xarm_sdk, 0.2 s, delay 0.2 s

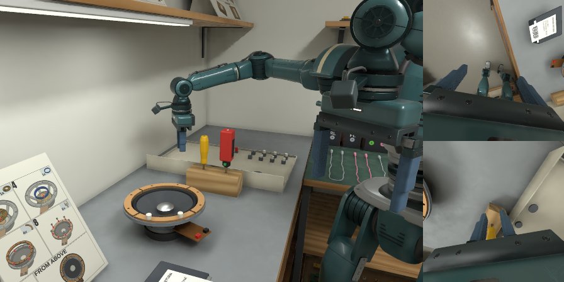R 331 -611 156, 0 -2 -100, -28 -96 2, 28. L 457 120 335, 0 0 -100, 0 -100 0, 110. Base. Camera 852 353 524, -53 -79 -30, -83 55 2
right.set_servo_cartesian([331.1, -611.4, 155.7, 179.0, -0.1, -16.1])
right.set_gripper_position(213)
left.set_servo_cartesian([456.8, 120.1, 335.4, 180.0, 0.0, 0.0])
left.set_gripper_position(850)
base.move(0.0, 0.0, 0.0)

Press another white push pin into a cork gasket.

right.set_servo_cartesian([250.0, -661.2, 156.6, 180.0, -0.5, -17.6])
left.set_servo_cartesian([456.8, 120.0, 335.5, 180.0, 0.0, 0.0])
